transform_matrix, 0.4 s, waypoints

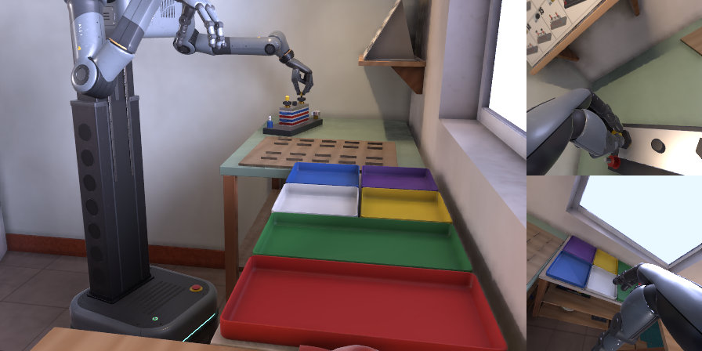R 453 -247 1161, 0 0 -100, 100 0 0, 96, tips 17 -13 122, 29 106 123, 6 107 125, -18 107 121. L 341 611 946, 0 0 -100, -81 -58 0, 4, tips 16 -35 124, 24 -53 124, 6 -58 125, -14 -43 57. Base. Camera 1195 -1297 1198, -46 85 -28, 88 48 0
right matrix: 0.000 1.000 0.000 0.453 1.000 0.000 0.000 -0.247 0.000 0.000 -1.000 1.161; gripper: 0.096; thumb: 0.017 -0.013 0.122; index: 0.029 0.106 0.123; middle: 0.006 0.107 0.125; ring: -0.018 0.107 0.121
left matrix: 0.582 -0.813 -0.001 0.341 -0.813 -0.582 -0.001 0.611 0.000 0.001 -1.000 0.946; gripper: 0.004; thumb: 0.016 -0.035 0.124; index: 0.024 -0.053 0.124; middle: 0.006 -0.058 0.125; ring: -0.014 -0.043 0.057
base: 0.000 0.000 0.000

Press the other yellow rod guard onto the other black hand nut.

left matrix: 0.582 -0.813 0.000 0.340 -0.813 -0.582 0.000 0.611 0.000 0.000 -1.000 0.943; gripper: 0.000; thumb: 0.020 -0.064 0.111; index: 0.023 -0.037 0.116; middle: 0.006 -0.045 0.118; ring: -0.013 -0.042 0.058
